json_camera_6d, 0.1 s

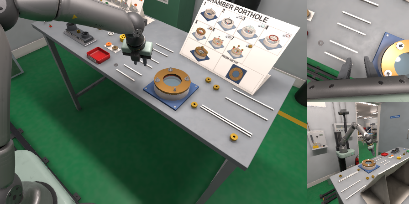R -55 -170 826, 5 33 94, 98 18 -11, 31. Base. Camera 621, 2 -65 -76
{"arm": {"position": [-0.055, -0.170, 0.826], "rotation": [0.205, -0.926, 0.318, 0.978, 0.177, -0.114], "gripper": 0.031}, "base": [0.000, 0.000, 0.000]}

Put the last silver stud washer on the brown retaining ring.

{"arm": {"position": [-0.097, -0.196, 0.846], "rotation": [0.124, -0.943, 0.309, 0.992, 0.112, -0.058], "gripper": 0.031}, "base": [0.000, 0.000, 0.000]}
